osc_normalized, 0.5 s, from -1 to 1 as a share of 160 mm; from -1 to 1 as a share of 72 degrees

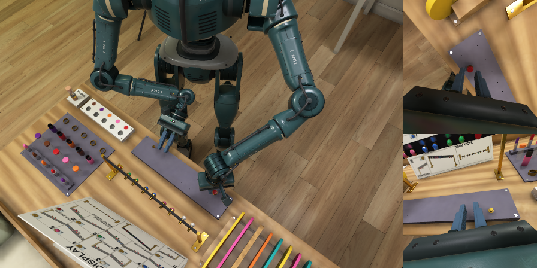R 345 -74 33, 82 -30 -48, -35 -94 -1, 17. L 478 142 37, 0 0 -100, 28 -96 0, 23. Base. Camera 808 174 1037, -47 -10 -88, -16 99 -3

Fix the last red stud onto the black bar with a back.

[-0.087, -0.237, -0.044, 0.000, 0.000, 0.000, 0.69, -0.001, -0.003, -0.117, 0.000, 0.000, 0.000, 0.58, 0.000, 0.000, 0.000]
